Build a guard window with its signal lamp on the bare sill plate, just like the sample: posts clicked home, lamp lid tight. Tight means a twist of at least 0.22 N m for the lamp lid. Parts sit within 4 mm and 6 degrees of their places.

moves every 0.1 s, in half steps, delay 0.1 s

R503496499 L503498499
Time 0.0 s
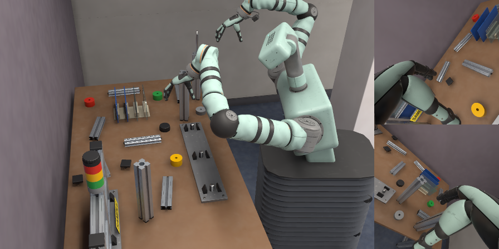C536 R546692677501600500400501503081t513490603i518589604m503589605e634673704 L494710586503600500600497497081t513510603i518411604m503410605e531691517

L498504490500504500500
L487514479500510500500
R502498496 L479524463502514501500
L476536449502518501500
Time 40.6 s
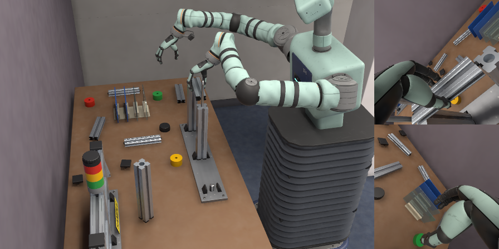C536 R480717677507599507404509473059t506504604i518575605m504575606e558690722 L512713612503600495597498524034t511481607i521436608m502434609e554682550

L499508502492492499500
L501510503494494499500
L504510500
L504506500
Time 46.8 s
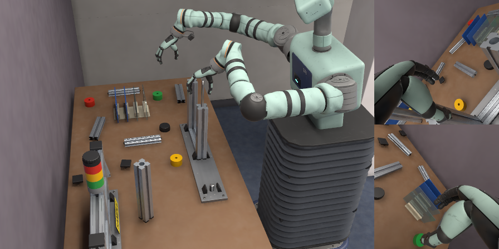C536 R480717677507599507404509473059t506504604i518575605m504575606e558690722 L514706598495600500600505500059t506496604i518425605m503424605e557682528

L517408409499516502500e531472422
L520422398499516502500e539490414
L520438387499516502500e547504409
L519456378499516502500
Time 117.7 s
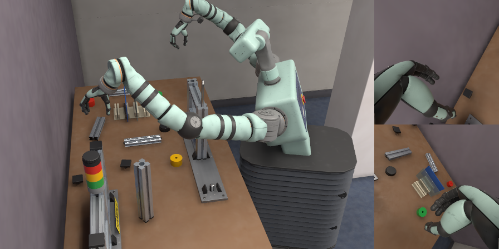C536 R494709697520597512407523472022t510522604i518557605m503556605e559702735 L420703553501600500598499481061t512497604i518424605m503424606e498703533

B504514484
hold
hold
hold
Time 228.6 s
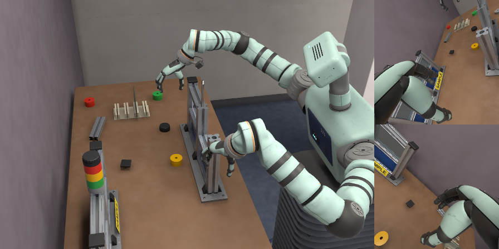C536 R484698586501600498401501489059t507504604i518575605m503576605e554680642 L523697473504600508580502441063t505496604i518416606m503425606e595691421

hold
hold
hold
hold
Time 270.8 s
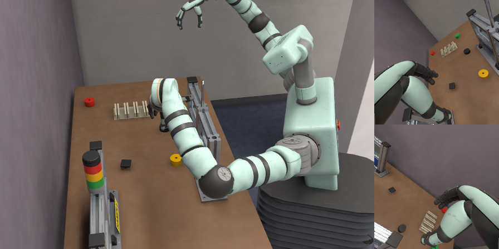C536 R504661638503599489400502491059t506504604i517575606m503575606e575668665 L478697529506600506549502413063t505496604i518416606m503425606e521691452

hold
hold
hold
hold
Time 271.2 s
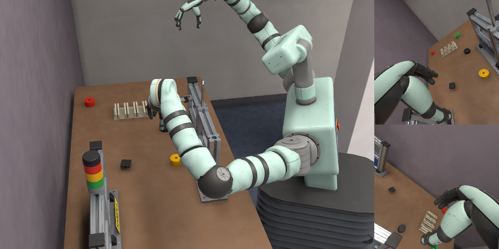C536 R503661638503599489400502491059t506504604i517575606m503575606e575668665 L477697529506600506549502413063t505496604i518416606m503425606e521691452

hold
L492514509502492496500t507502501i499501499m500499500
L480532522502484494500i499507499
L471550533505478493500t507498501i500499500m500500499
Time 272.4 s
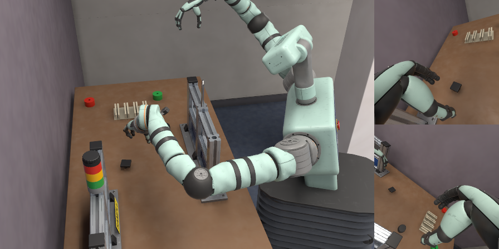C536 R503661638503599489400502491059t506504604i517575606m503575606e575668665 L455737554516595528589498454060t512497605i517425606m503424605e510711472

L453598554516458494500
L454590552516460498500
L457580551515462500500
L466564544513468499500
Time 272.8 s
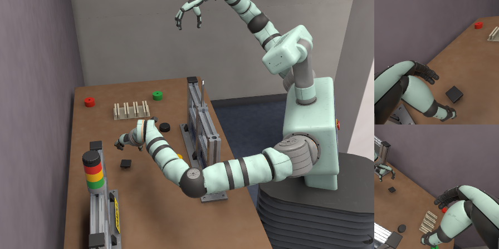C536 R503661638503599489400502491059t506504604i517575606m503575606e575668665 L445759567510590543598498482061t512497605i517424605m503424605e508723486

L474552535511476500500
L485540520506484502500
L495530507503490503500
L500516500502496501500
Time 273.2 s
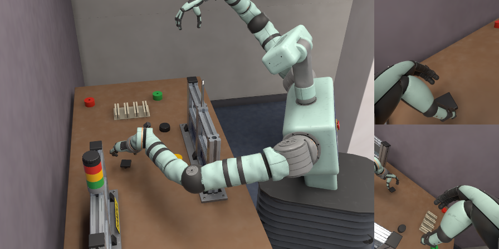C536 R503661638503599489400502491059t506504604i517575606m503575606e575668665 L439770574503587549600497498061t512497605i517424605m503424605e509729494

hold
L501496498
hold
L503498499
L501508498501502503500
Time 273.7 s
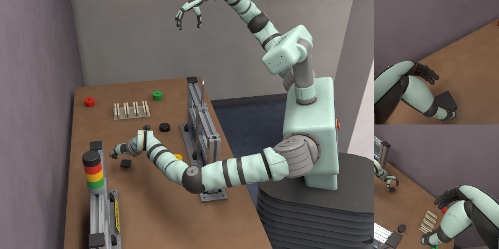C536 R503661638503599489400502491059t506504604i517575606m503575606e575668665 L439772574503587550600498499061t512497605i517424605m503424605e510729495

L499522497501506503500
L501530498
L503532499
L503528499
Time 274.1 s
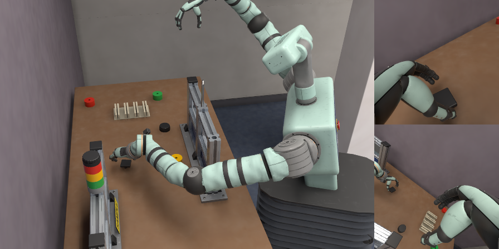C536 R503661638503599489400502491059t506504604i517575606m503575606e575668665 L439777574503587550600498496061t512497605i517424605m503424605e511732496

L503522497
L505512498
hold
hold
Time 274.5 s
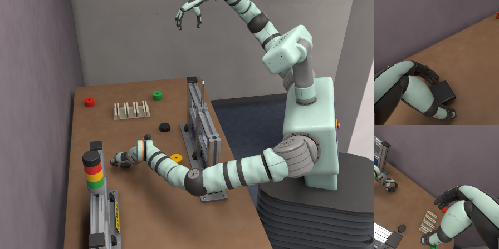C536 R503661638503599489400502491059t506504604i517575606m503575606e575668665 L439782574503587550600499496061t512497605i517424605m503424605e511734497

hold
hold
hold
L502494496
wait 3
Lt500495500i500506500m500506500
L503496499500502500500t500489500i500511500m500511500
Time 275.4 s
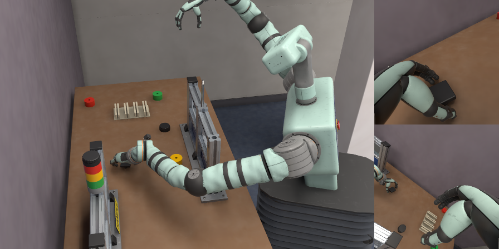C536 R503661638503599489400502491059t506504604i517575606m503575606e575668665 L439782574503587550600499496061t512497605i517424605m503424605e511734497

Lt500489500i500512500m500512500
Lt500489500i500512500m500512500
Lt500490500i500512500m500512500
Lt500497500i500505500m500502500
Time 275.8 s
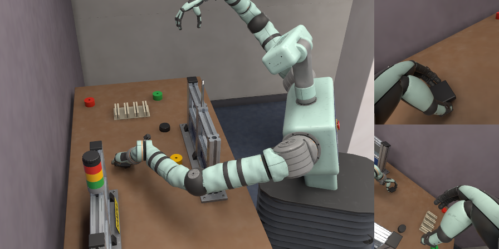C536 R503661638503599489400502491059t506504604i517575606m503575606e575668665 L439782574504587550600498495037t512487605i517437605m503437605e511734497

Lt501496499i500502499
Lt501488498i500504499m500501499
L503494499t501483497i500508498m500504499
L503478499i500509498m500505498
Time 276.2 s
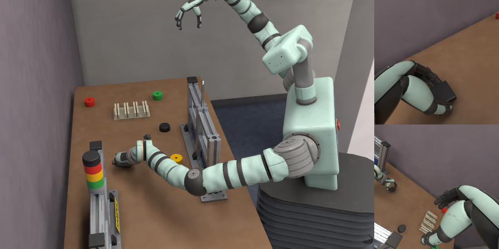C536 R503661638503599489400502491059t506504604i517575606m503575606e575668665 L439782574504587550600498495036t513486605i518438605m503438605e511734497

L503456499t501483496i500513497m501508498
L505434498e489468491
L508416497e487460486
L518400493t501483497e489456476
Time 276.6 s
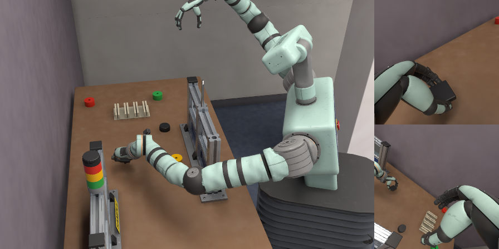C536 R503661638503599489400502491059t506504604i517575606m503575606e575668665 L439771574503587550600499495035t513486604i518439605m504438605e509728494

L531386489500502500500
L545382482500510500500
L558384477500520500500
L570392473501534498500
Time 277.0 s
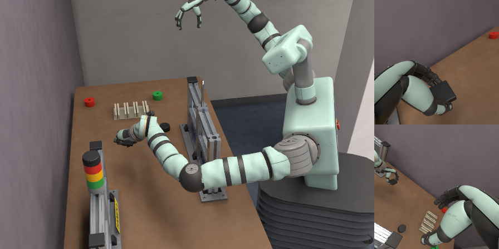C536 R503661638503599488400502491059t506504604i517575606m503575606e575668665 L446747571505587550600500491035t512487604i518439605m504439605e508717483

L581402469499548497500
L586410467499552497500
L589418464501554498500
L593430459501554498500
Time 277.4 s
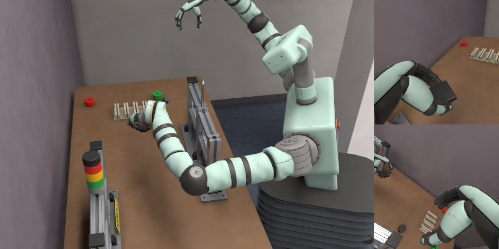C536 R503661638503599488400502491059t506504604i517575606m503575606e575668665 L464727565521587545591499458035t512487604i518439605m504439605e510709470

L598438454499554497500
L605446451499554497500
L611456449501554498500
L612468450499554497500t502482497i499510498
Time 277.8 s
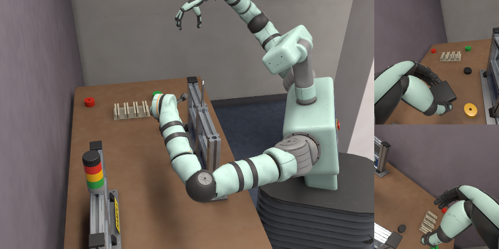C536 R503661638503599488400502491059t506504604i517575606m503575606e575668665 L486715555537587533567499426035t512487604i518440605m504439605e515705459

L612476452499552497500
L606486454500550496500
L597494456500546496500
L581498463499538497500
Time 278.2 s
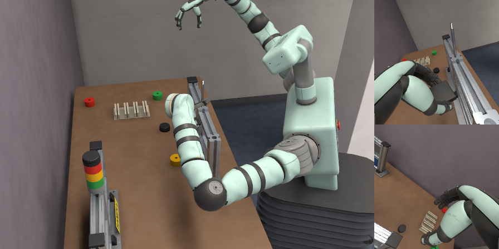C536 R503661638503599489400502491059t506504604i517575606m503575606e575668665 L510711545546587517536499407035t513486604i518439605m504439605e520704451

L564500471499530497500
L540508482499520497500
L521516492499510497500
L508510497501504498500
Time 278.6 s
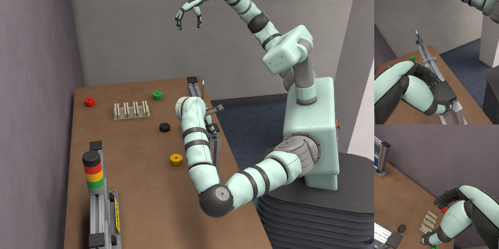C536 R503661638503599489400502491059t506504604i517575606m503575606e575668665 L522713540549587507518498402035t513486604i518439605m504439605e522706448

L503500499501502498500
hold
hold
L503498499
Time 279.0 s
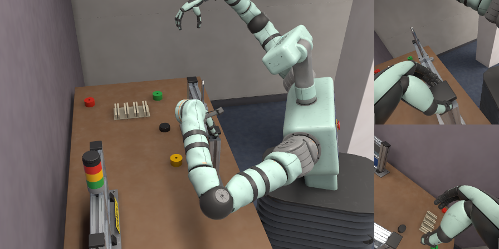C536 R503661638503599489400502491059t506504604i517575606m503575606e575668665 L522714539550586507517498401035t513486604i518439605m504439605e522706448

hold
L503500499i500512497
L503504497500502500500
L503506497
L503506499
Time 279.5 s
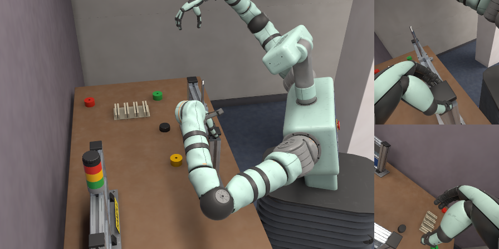C536 R503661638503599489400502491059t506504604i517575606m503575606e575668665 L522715539550586506516498401035t513487605i518439605m504439605e522707448

L503504499
L503502499
L503502499
hold
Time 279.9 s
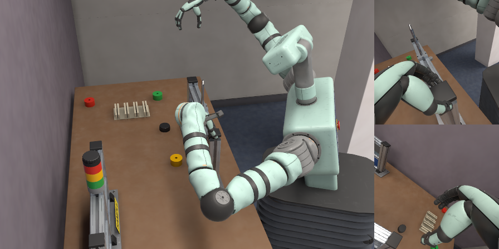C536 R503661638503599489400502491059t506504604i517575606m503575606e575668665 L522716539550586506516498401035t513487605i518439605m504439605e523708447

L502500501
L502502501
L503502499
L503502499
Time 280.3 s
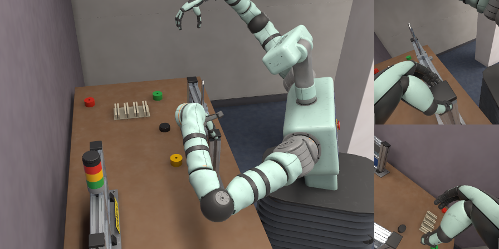C536 R503661638503599489400502491059t506504604i517575606m503575606e575668665 L522717539550586506516498401035t513487605i518439605m504439605e523708447

L503502499
L501504498
L501506498
L503506497
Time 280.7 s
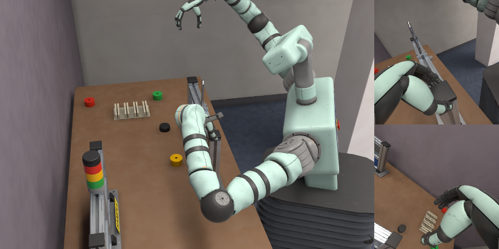C536 R503661638503599489400502491059t506504604i517575606m503575606e575668665 L522718539550586506516498401035t513487605i518439605m504439605e523709447

L503506497
L503506499
L503504499
hold
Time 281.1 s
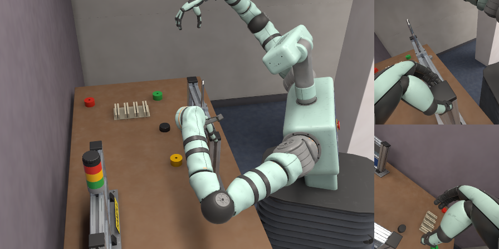C536 R503661638503599489400502491059t506504604i517575606m503575606e575668665 L522720539550586506516498401035t513486605i518439605m504439605e523710447

hold
Lt499499500i500498500m500495500
Lt497512500i500491501m500493501
Lt497512499i499491501m501493501
Lt497512499i499491500m501493500
Lt498507499i499493500m500494500
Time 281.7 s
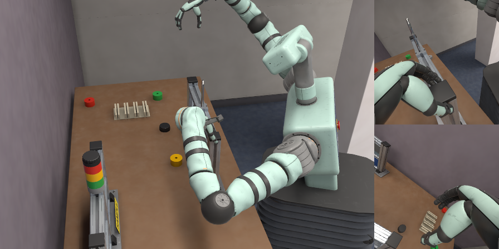C536 R503661638503599489400502491059t506504604i517575606m503575606e575668665 L522720539550586506516498401051t511496604i518431606m505432606e523710447

Lt499502500i500494499m499494499
L503498499t500498500m499495499
hold
hold
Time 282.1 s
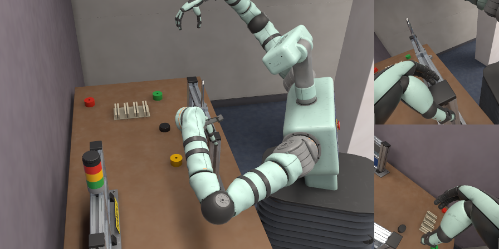C536 R503661638503599489400502491059t506504604i517575606m503575606e575668665 L522720539550586506516498401061t510498604i518425605m504426605e523710447

hold
hold
Lt500499500
hold
L502498501
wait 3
L503480499
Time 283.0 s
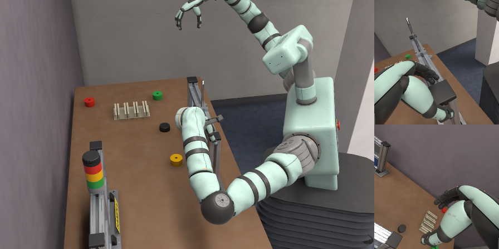C536 R503661638503599489400502491059t506504604i517575606m503575606e575668665 L522720539550586506516498401059t510496604i518424605m504425605e523710447

L500460500499498502500
L498438499499490506500
L491422496498482510500
L474410489496474516500
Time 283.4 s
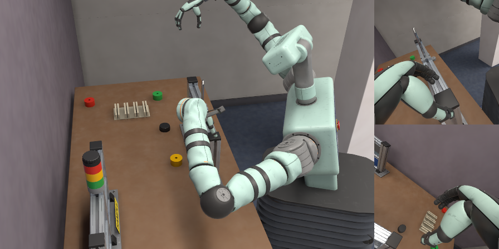C536 R503661638503599489400502491059t506504604i517575606m503575606e575668665 L521708539546589509523498403059t510496604i518424605m504425605e523701447

L457404479494466519500
L440406468491462520500
L428410459491460522500
L420420453489460521500
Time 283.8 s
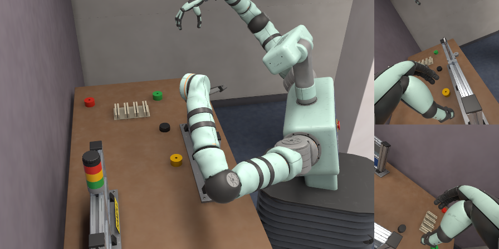C536 R503661638503599489400502491059t506504604i517575606m503575606e575668665 L507688532529595514549498413059t510496604i518424605m504425605e526687447

L416432447487460521500
L412442441485460520500
L409450433483460519500
L411460428482460516500
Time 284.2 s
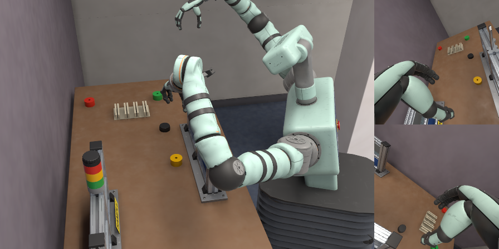C536 R503661638503599489400502491059t506504604i517575606m503575606e575668665 L487674518512599509573497432059t510496604i518424605m504425605e528679449

L415470425480460516500
L425482431481464514500
L440494442483470510500
L455500453485476509500
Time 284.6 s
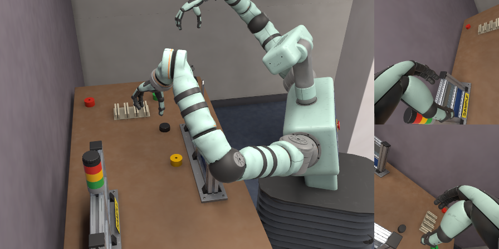C536 R503661638503599489400502491059t506504604i517575606m503575606e575668665 L471670503503600499589497454059t510496604i518424605m504425605e527675451

L470502463488482508500
L487500479492490503500
hold
L500500500
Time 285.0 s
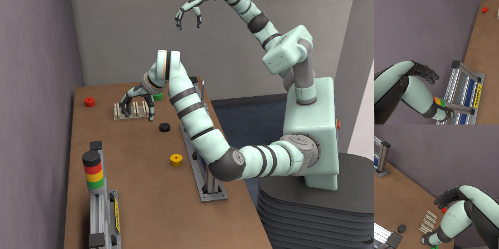C536 R503661638503599489400502491059t506504604i517575606m503575606e575668665 L467670497501600494593497462059t510496604i518424605m504425605e527675452

L502500501499500502500
hold
hold
B500499501
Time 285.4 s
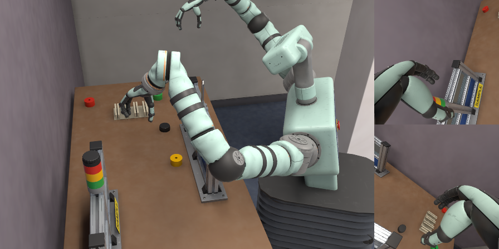C536 R503661638503599489400502491059t506504604i517575606m503575606e575668665 L467671497500600493593497462059t510496604i518424605m504425605e527675451

B498493508
L502496501 B495482520
B492469534
B490458546
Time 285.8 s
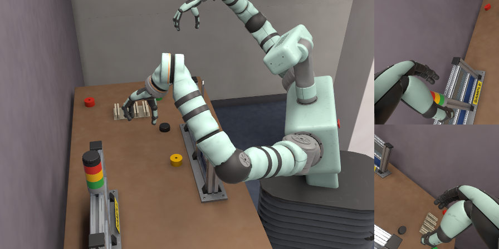C536 R500661636504599489401502485059t506504604i517575606m503575606e572668669 L473671494501600494595497468059t510496604i518424605m504425605e537675453

B488449555
B487443562
B487441565
B487442564
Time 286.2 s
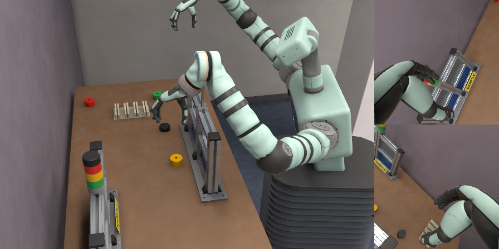C536 R497661637505599490406502467059t506504604i517575606m503575606e560668680 L496670492502600493599497486059t510496604i518424605m504425605e565675461

B487446559
B489453551
B491463541
B494474529
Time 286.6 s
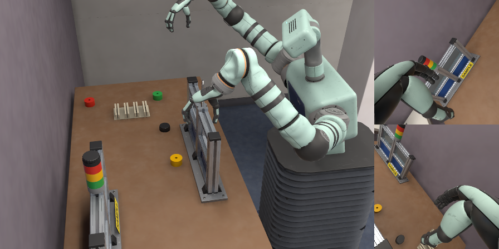C536 R493661636507599490412502453059t506504604i517575606m503575606e549668687 L515670492503600493600497502059t510496604i518424605m504425605e589675473

B497487514
hold
hold
hold
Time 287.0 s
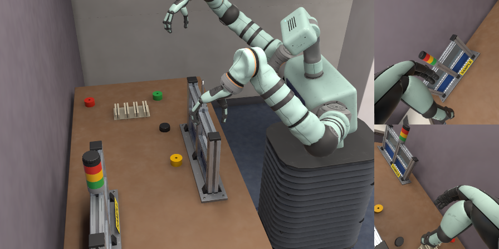C536 R492661634507599491413502450059t506504604i517575606m503575606e547668688 L518671491503600494600497504059t510496604i518424605m504425605e592676475

hold
hold
hold
hold
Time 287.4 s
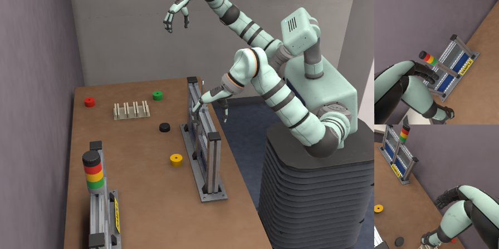C536 R492661635507599491413502450059t506504604i517575606m503575606e547668689 L518670492503600494600497504059t510496604i518424605m504425605e592675475

hold
hold
R482506490496498498500t506498501i500502500m500502500
R457516479491496496500t506494501i500506500m500506500
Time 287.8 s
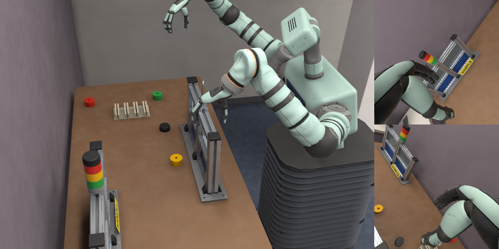C536 R491662633508599490414502450060t507504604i517575606m503576606e546669687 L518670491503600494600497504059t510496604i518424605m504425605e592675475

R436528471488494493500
R422540465486492492500
R413558463483492493500
R413574465482492492500
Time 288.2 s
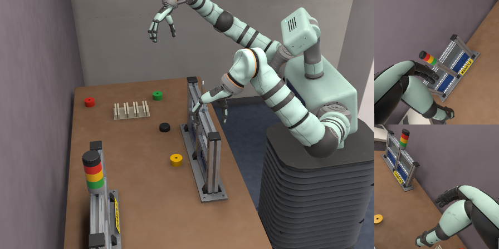C536 R474671625516597480417502444071t512498605i517581606m503581606e537674675 L518671491503600494600497504059t510496604i518424605m504425605e592675475

R423588476482492492500
R438598487484492491500
R458602502484492491500
R479606515484492491500
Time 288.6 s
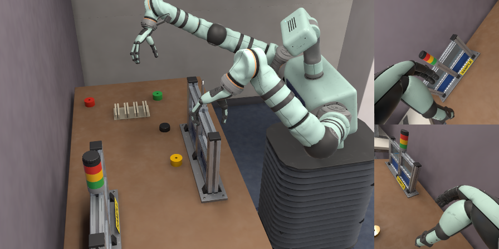C536 R460692621526592469421502439071t512498605i517581606m503581605e531684665 L518671491503600494600497504059t510496604i518424605m504425605e592675475

R502610531484492491500
R521612544486494492500
R538610553492496494500e528586592
R555604560
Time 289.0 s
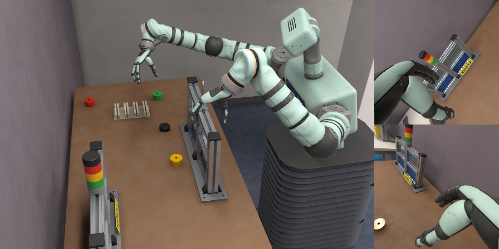C536 R463718630532587463424500435071t512498605i517581606m503581605e533703681 L518671491503600494600497504059t510496604i518424605m504425605e592675475

R567594563
R574586566
R580578569
R582574567
